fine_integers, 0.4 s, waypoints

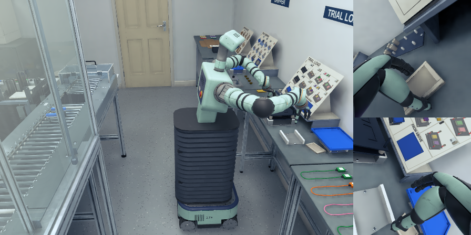R 474 -290 141, 0 1 -100, 85 52 1, 76, tips 13 -5 104, 18 83 105, 3 84 105. L 499 247 15, 1 1 -100, -79 -61 -2, 68, tips 13 0 105, 17 -80 106, 3 -81 105. Base. Camera -231 -1599 877, 1 88 -47, 100 -3 -3
47436,-29011,14108,15375,27396,105,7570,1303,-470,10437,1792,8340,10509,345,8381,10537,49862,24738,1492,-28049,13805,-118,6782,1279,-11,10480,1727,-8041,10568,326,-8066,10511,0,0,0

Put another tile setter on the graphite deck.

47424,-29019,14120,15375,27393,107,7590,1278,-494,10424,1796,8352,10507,347,8399,10536,49841,24732,1317,-28045,13811,-129,6292,1264,-226,10489,1749,-7723,10571,347,-7529,10512,-3,-17,0
